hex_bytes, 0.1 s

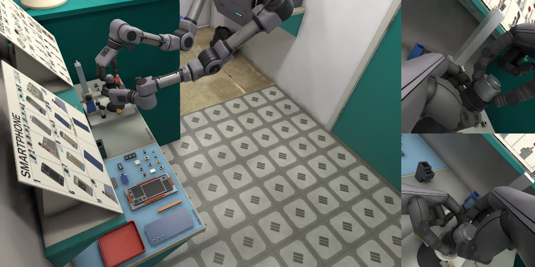R -379 807 1080, -1 100 -2, -67 -2 -74, 31, tips 14 24 124, 23 70 126, 5 70 125, -11 40 62, -27 37 56. L -378 849 1074, -47 23 85, 88 3 48, 37, tips 15 -21 124, 23 -74 125, 5 -73 125, -12 -43 56, -28 -40 51. Base. Camera 1857, 4 73 68, 100 -5 0

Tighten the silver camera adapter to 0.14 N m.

7F98038017F87FA633AAF800800800800800800800800800800800800800800800800800800800800800C35800800800800800800800800800800800800800800800800800800
